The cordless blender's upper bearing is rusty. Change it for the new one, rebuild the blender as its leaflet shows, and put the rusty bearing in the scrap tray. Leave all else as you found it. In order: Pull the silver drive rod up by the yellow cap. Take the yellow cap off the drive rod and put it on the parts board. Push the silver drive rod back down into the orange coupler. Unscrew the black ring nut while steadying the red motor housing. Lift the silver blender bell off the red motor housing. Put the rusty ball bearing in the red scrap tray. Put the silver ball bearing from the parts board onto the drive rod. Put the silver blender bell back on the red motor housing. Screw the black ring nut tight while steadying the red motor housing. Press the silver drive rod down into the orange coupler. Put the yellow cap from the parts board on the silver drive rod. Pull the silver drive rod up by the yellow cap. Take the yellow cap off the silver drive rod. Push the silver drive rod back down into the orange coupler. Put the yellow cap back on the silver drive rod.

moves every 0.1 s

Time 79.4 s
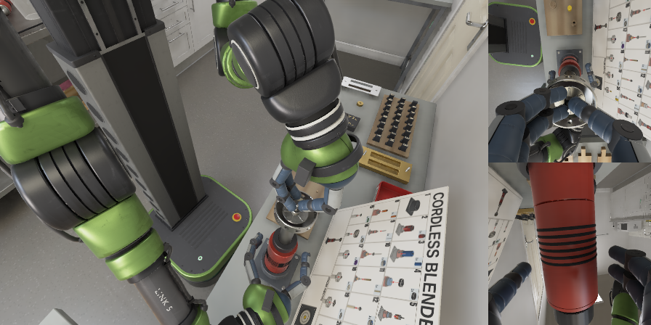C552 R519635292534514593406501534087t500447646i512551647m488551646e447564293 L520584295500600500579500438000t500507644i512489647m488493646e494569381

Rt500504500i500495500m500495500 L500497501t500501500i500498500m500498500
Rt500504500i500495500m500495500 L500497501t500503500i500496500m500497500
Rt500504500i500495500m500495500 Lt500504500i500495500m500496500
Rt500504500i500495500m500495500 Lt500510501i500492500m500492500
Rt500504500i500495500m500495500 Li500496500m500492500
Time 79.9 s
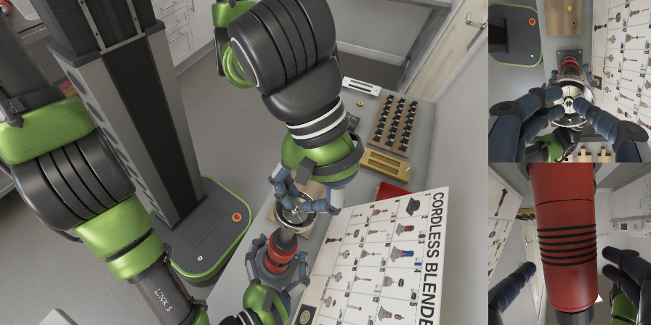C552 R519635292534514593406501534075t500453646i512545647m488545646e447564293 L520584295500600500579500438013t500514645i512482647m488486646e494569381

Rt500504500i500495500m500495500 Lt500507501m500494501
Rt500504500i500495500m500495500
Rt500505500i500495500m500495500
Rt500505500i500495500m500495500 Lm500499500
Rt500505500i500495500m500495500
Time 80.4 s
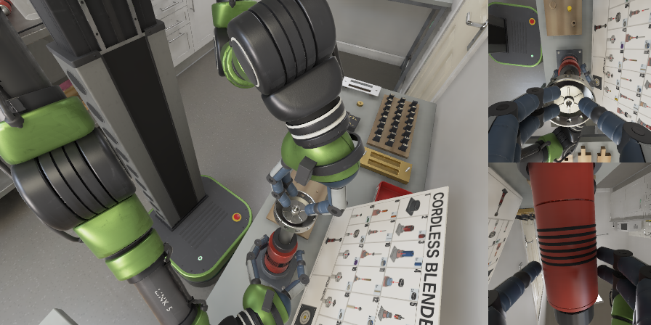C552 R519635292534514593406500534061t500459646i512538647m488538646e447564293 L520584295500600500579500438020t500519645i512481647m488482647e494569381

Rt500505500i500495500m500495500
Rt500505500i500499500m500495500
R500498501t500505500m500501500
Ri500497500m500498500 Lt500503500i500497500m500497500
Rt500509498i500491499m500492499
Rt500514497i500486498m500486498
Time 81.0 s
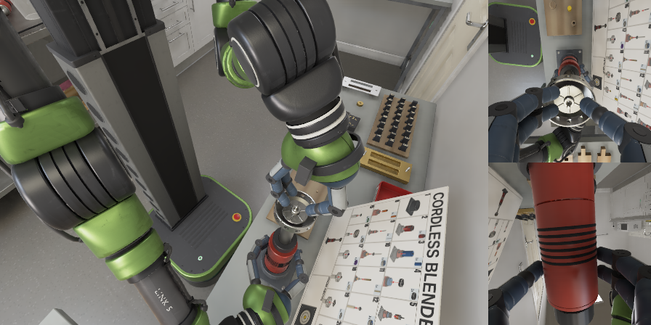C552 R519635292534514593406500534055t500464646i512536647m488536647e447564293 L520584295500600500579500438024t500521645i512480646m488480647e494569381

Rt500516496i500485497m500485497 L499499502
Rt500516496i500484497m500484497
hold
L500498502
L499493502
L498489502
L493488505
